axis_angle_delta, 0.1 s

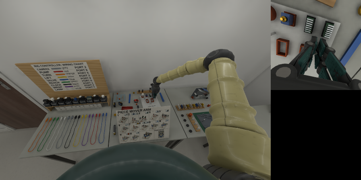R 807 -285 48, 1 0 -100, 7 -100 0, 7. Base. Head -5 45. Camera 131 -7 846, 70 -6 -71, -9 -100 0

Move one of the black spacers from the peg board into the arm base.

position: -0.3 -0.1 -0.3; rotation: -0.26 0.34 0.91 1.7; gripper: 0.0
base: 0.0 0.0 0.0
